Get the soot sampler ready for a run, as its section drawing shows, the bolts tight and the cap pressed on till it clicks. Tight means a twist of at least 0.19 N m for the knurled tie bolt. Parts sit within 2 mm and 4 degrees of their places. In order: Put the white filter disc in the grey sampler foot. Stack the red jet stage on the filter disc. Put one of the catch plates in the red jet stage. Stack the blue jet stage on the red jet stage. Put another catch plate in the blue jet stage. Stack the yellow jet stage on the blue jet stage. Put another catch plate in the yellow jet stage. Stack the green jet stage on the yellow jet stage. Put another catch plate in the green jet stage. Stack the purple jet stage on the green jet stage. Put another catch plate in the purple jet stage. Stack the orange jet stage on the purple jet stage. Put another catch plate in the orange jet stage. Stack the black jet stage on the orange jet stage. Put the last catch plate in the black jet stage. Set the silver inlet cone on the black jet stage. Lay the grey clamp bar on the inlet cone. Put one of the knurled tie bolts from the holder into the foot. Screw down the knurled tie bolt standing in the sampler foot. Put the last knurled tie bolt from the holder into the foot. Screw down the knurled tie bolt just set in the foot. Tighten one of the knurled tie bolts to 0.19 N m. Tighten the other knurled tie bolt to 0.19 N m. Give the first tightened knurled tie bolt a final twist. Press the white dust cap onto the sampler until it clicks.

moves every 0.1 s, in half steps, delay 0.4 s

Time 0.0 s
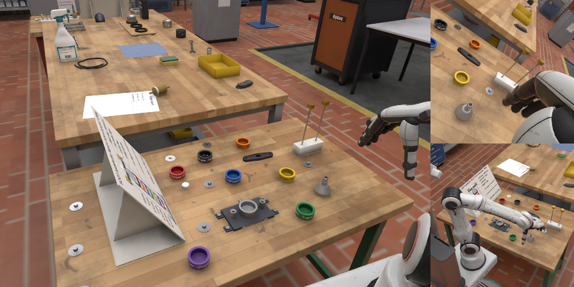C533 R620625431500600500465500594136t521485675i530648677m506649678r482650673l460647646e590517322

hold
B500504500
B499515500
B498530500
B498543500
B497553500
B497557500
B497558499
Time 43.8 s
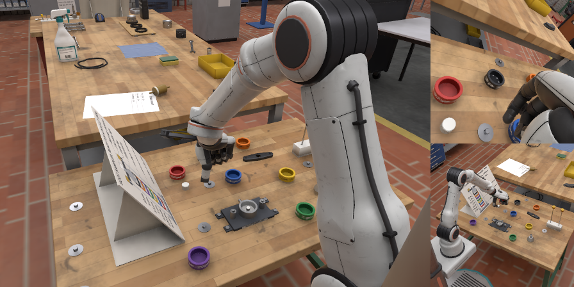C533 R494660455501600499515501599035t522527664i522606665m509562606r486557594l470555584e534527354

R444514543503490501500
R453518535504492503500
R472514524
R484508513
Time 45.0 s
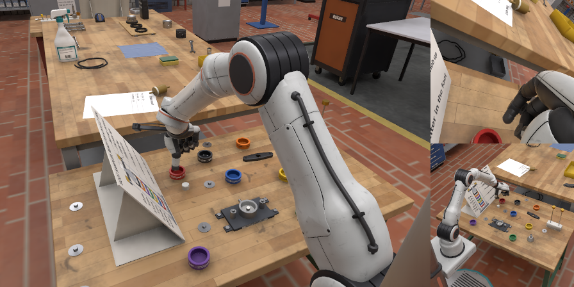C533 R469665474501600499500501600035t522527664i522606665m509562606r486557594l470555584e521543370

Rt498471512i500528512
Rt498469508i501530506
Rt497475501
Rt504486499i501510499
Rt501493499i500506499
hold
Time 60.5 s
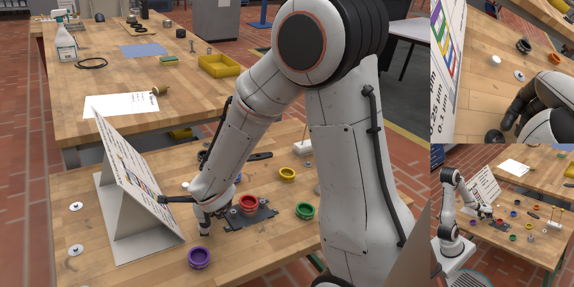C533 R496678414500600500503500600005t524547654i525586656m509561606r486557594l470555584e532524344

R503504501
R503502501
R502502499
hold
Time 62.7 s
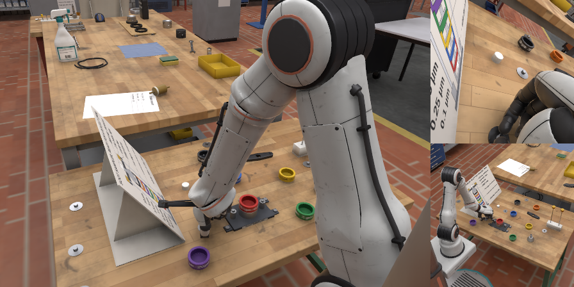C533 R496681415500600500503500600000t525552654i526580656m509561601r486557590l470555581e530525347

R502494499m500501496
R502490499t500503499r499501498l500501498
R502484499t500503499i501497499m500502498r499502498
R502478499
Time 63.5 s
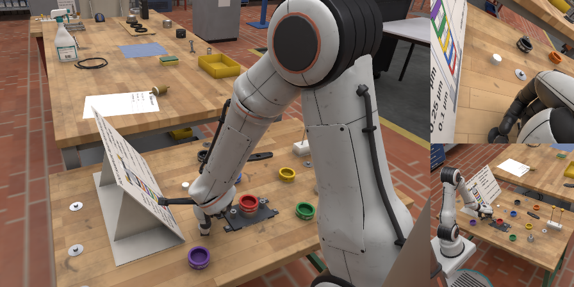C533 R496679414500600500503500600000t525553655i526579656m509563592r486559582l470558574e531524345

hold
R502498499
hold
hold
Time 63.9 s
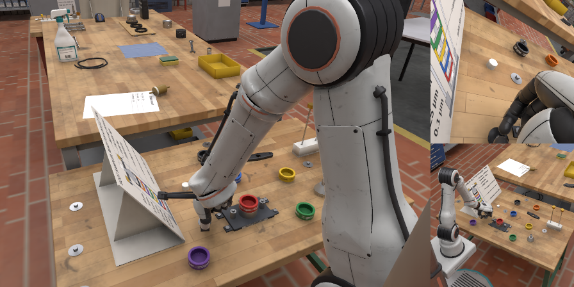C533 R496674414500600500503500600000t524553655i526579656m509563594r486559584l470557577e534522341

R504494500
R508488502500502500500
R514476504500504500500
R517468506500506500500
R524460510500508500500
R530458513500512500500
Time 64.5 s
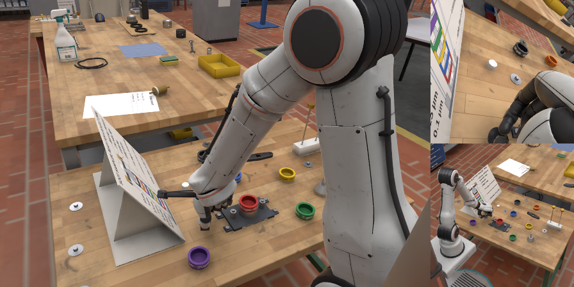C533 R496674414500600500503500600000t524553655i526579656m509562596r486559585l470557577e535522341

R539464517500514500500
R547474522500514500500
R552486524499516498500
R554492523499516498500
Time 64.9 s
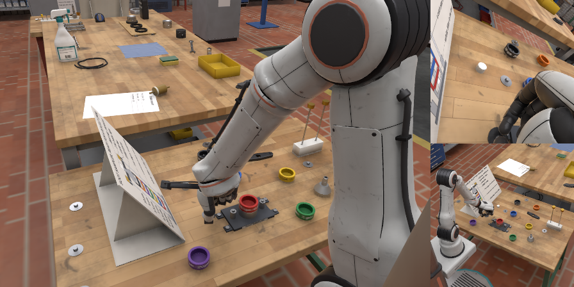C533 R499667416500600500508500600000t524553655i526579656m509562596r486559585l470557577e540519336

R554498523500516500500
R552500524502516499500
R554502523501514497500t500503498
R553504521501512497500m500501499r500500499l500500499
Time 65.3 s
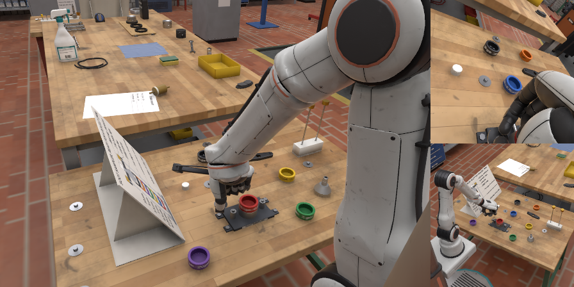C533 R509662421500600500518500598000t524553655i526579656m509562596r486559585l470557577e545518333

R546506518502510499500t500504498i500497499m500501498r500500498
R536510515m500501497r500501498l500501498
R524508510r500501498l500501498
R513506507m500500498
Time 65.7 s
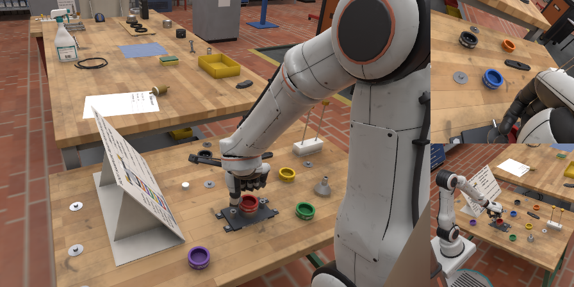C533 R520662426500600499529501596000t524553654i526579656m509562596r486559585l470557577e546518335

R505500502r500501498
Rt501503499
R502498499t500502499i500498499m500500501r500500501l501500501
Rm500500503r500499502l501499502
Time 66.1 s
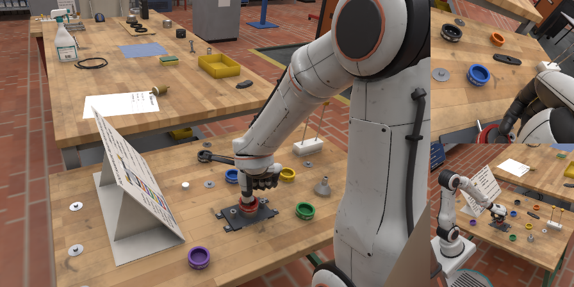C533 R528664429500600499533501594000t524553654i526579657m509563593r486560583l469558575e547519338

Rr500499503
R502502499m500500503l500499502
R501506497
R501510497
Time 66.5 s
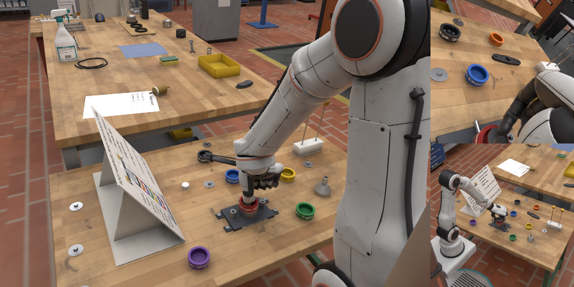C533 R529664430500600500533500594000t524553654i526579657m510563592r486560582l469558575e547519338

R501510497
R502508499
R500506500
R500506500
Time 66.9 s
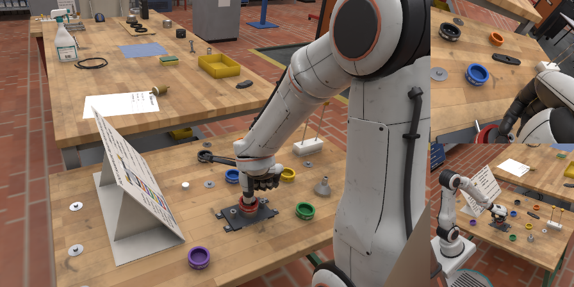C533 R529665430500600500533500594000t524553654i526579657m510563596r486559585l469557577e547519339

R502504499
R502504499
hold
hold
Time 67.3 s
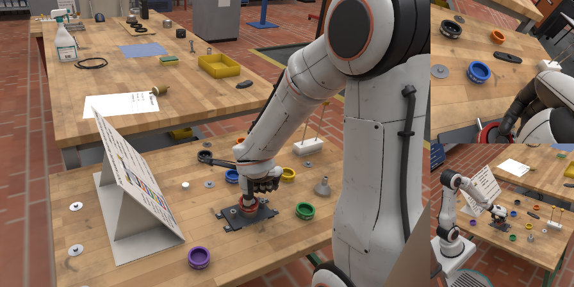C533 R529667430500600500533500594000t524553654i526579657m510563596r486559585l469557577e546520341

R502500499
hold
hold
Rr500500501
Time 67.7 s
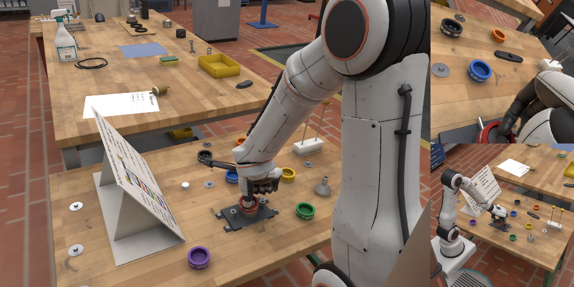C533 R529668430500600500533500594000t524553654i526579657m510563596r486559585l469557577e545520342

Rt500501500i500499500r500500501
Rt500499500i500501500r500500499
Rt500498500i500502500r500500499
Rt500497500i500503500
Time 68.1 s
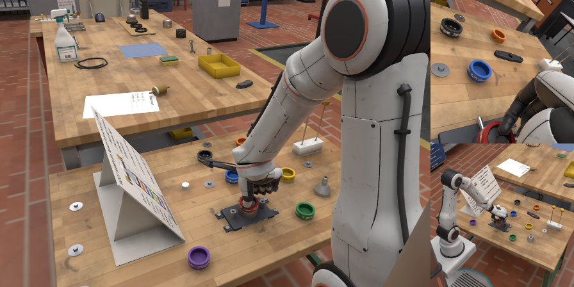C533 R529668430500600500533500594000t524553654i526579657m510563596r486559585l469557577e545520342

hold
Ri499503500
hold
hold
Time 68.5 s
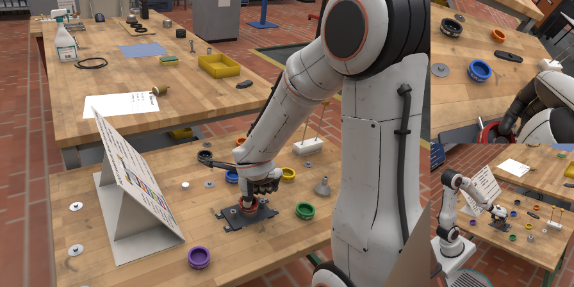C533 R529668430500600500533500594000t524551654i526581656m510563596r486559585l469557577e545520342

Ri499503501
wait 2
R500490500i499503502
R500480500
R502468499i499502501m500500501r500500501l500500501
R502460499i500500499m500499504r500498504l500500502
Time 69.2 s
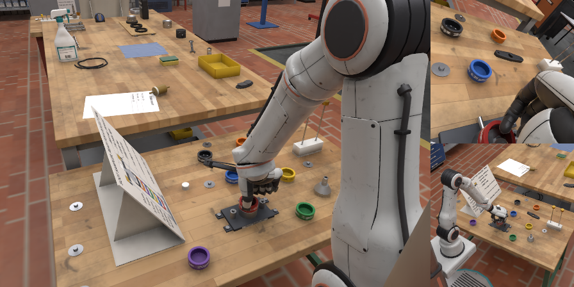C533 R529668430500600500533500594001t524550654i526582656m510563596r486559585l469557577e545520342

R502466499i500499499m500498505r500497505l500500504
R499476498m499500507r500498505
Rm499500503
R500496500m499500503r500500503l500500502
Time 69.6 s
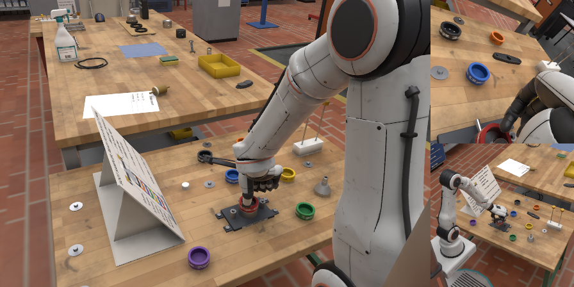C533 R529665430500600500533500594002t524550654i525585658m510563596r486559585l469557577e547519339

Rm500500503
Rr500501502
Rl501499501
Rt500495506i499504505l501499501
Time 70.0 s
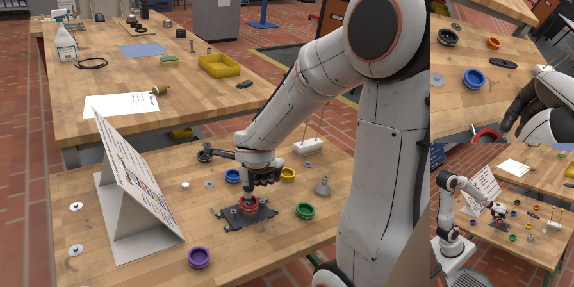C533 R528659430500600500533500594002t524550654i525584657m509561603r486557591l469557581e548518334

Rt500478518i496526519l501499501
Rt499456523i494549521
Rt499450515i496551512l500500501
Rt500460504i501532502
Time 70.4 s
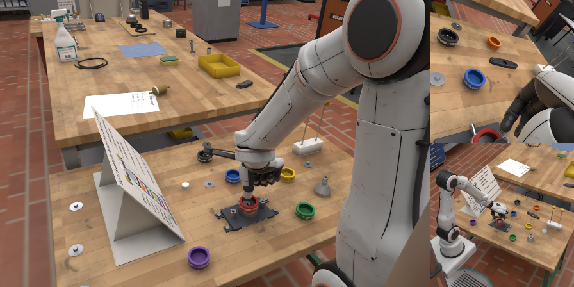C533 R528659430500600500533500594002t524550655i525584657m509561605r486557593l469556583e548518334

Rt498478498i502515498
Rt498488497i501508498
Ri500505499
hold
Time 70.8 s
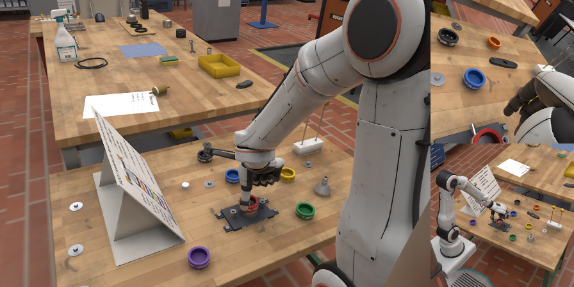C533 R528659430500600500533500594076t523501678i519637678m509561606r486557593l470556584e548518334

Rt500499500
Rt500508502i500498501
R500498504t500514502i500493502
R499496514500502500500t500516501i500488501
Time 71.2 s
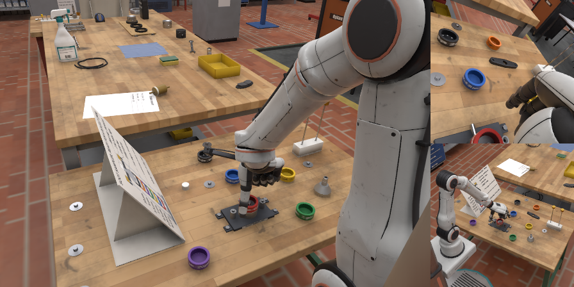C533 R528659430500600500533500594099t521485675i521649676m509561606r486557593l470556585e548518334

R493496529t500511500i500489501
R489494543500502500500t500509500i500490500
R488494552500502500500t500511500i500489500
R487494560500502500500t500512500i500489500
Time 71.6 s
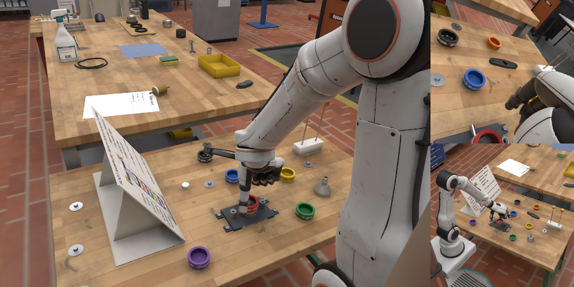C533 R528659430500600500534500594086t521495677i521643678m509561606r486557593l470556585e548518334

R487498560t500510500i500490500
R487498560t500509500i500489500
R485500561503502501500t500498500i500499500
R484500559t500504500i500495500m500500498r499500499l501500499
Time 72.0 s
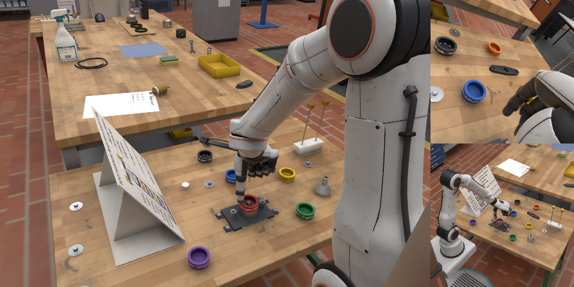C533 R526658440500600499535501594064t521508677i521627678m509561606r486557593l470556585e546520340

R486500558t500501500m500501500r499500500l501500500
R487500560
R488504557502502499500t500501500m500500501r500500501
R487510555t500508499i500493499m500500498r500500498l500500498
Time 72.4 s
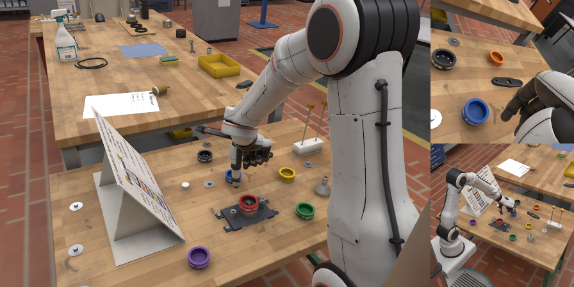C533 R523659454500600499536501593053t521516677i521618678m509561606r486557593l470556585e543523350

R490522540t500501500i500498500m500499500r500500501l500499500
R496532523t500507499i500493499m500500498r500500498l500500499
R499528507t500497500i500503500m500500501r500500501l500500501
R500518500
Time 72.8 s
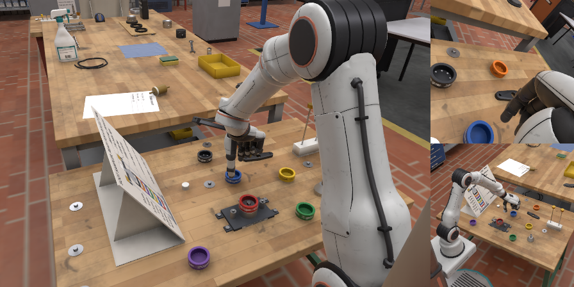C533 R520660467501600499537501593048t521518677i521614678m509562605r486557594l470556584e540529359

R501506497
hold
hold
R501506497
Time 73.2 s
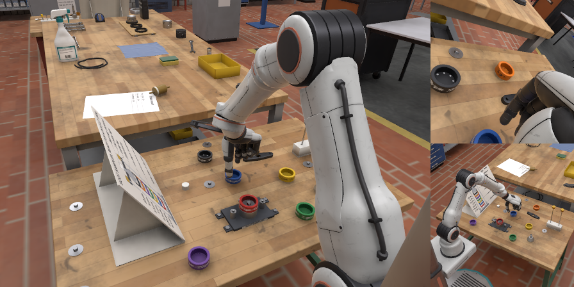C533 R518666471501600499537501593042t521522676i521610678m509562604r486557593l469556584e538534366

R501514497
R501520497
R499522498
R499522498
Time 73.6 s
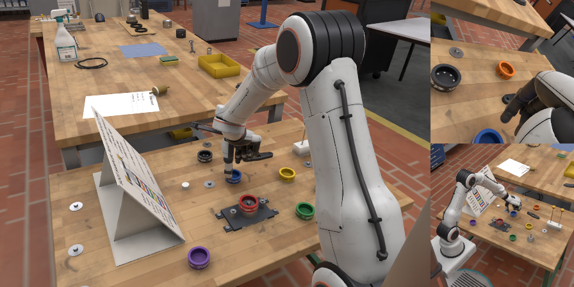C533 R518667471501600500537500593046t521520676i521613678m509562605r486557593l469556584e538534367

R502520499
R502516499
R502510499
hold
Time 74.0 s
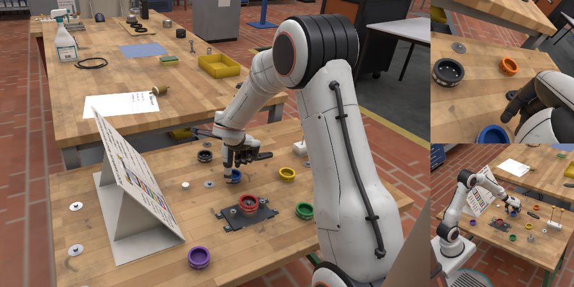C533 R518672471501600500537500593046t521520676i521613678m509562605r486557593l469556584e537536369

hold
hold
Rt500507500i500495500
hold
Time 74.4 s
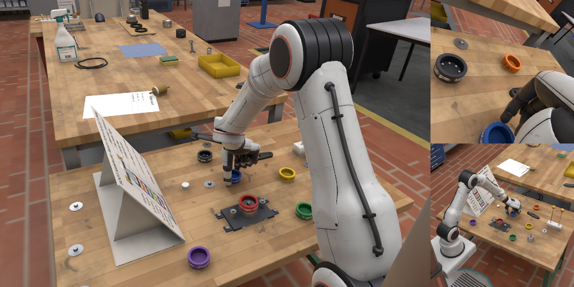C533 R518675471501600500537500593046t521520676i521613678m509562605r486557593l469556584e536537371

Ri500495500
Rt500504500i500495500
Rt500504500
Ri500495500
Rt500499500i500496500
